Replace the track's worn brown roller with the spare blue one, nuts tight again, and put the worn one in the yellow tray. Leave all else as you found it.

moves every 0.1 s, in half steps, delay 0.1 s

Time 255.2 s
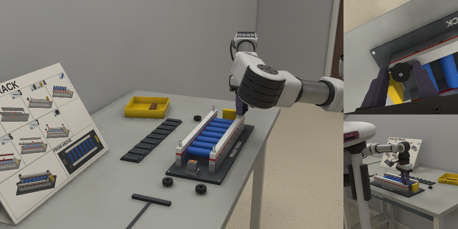C519 R559612577499600500464500407037e554560487

R500500500500372500500
R500500500500372500500
R502498501502374501500e509480498
R502498501502374501500e499506496
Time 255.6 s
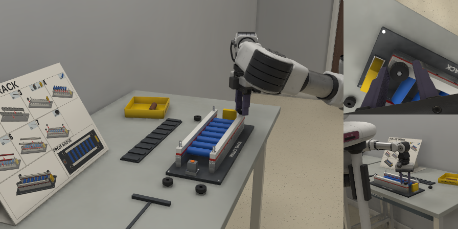C519 R559612577499600499550500414037e557551486

R500500500502374501500e498506499
R500502500500372500500e499500504
R500500500500372500500e501496502
R500500500501372498500e499504502
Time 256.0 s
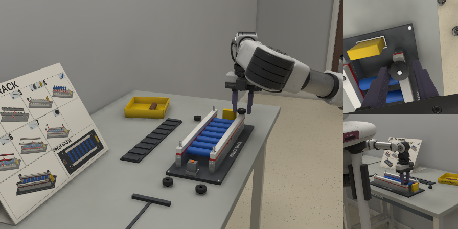C519 R559612577499600499599501484037e556552487

R500500500500374500500e500498500
R500500500500374500500e499500504
R500500500500374500500e502496501
R500500500500372500500e500500500
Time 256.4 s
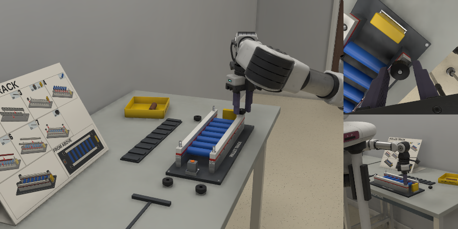C519 R559612577500600499575500566037e557552487

R500500500500372500500e502496501
R500500500500372500500e496510501
R498500499500372500500e500500500
R500500500500374500500e498504501
